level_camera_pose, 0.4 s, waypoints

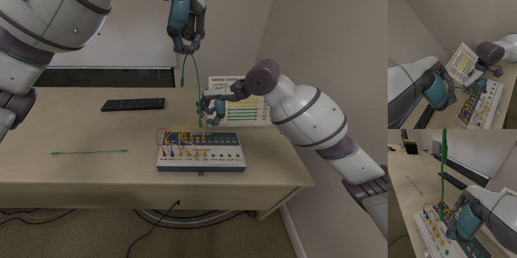R 45 380 428, -31 93 -21, -56 0 83, 12, tips 24 35 133, 26 82 135, 8 54 93. L -14 129 420, 1 100 -1, -57 0 -82, 0, tips 24 -49 134, 28 -65 136, 9 -56 79. Base. Head 0 45. Camera 628, 0 71 71, 100 0 0
R511595357469593479444500583012t500500500i500500500m500500500 L497532355501600499443500418000t500500500i500500500m500500500 B500500500 E500500

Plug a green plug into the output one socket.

R511595357471594480444500583012t500499500 L497532355501600500443501418000t501495497i501505497 B501500500
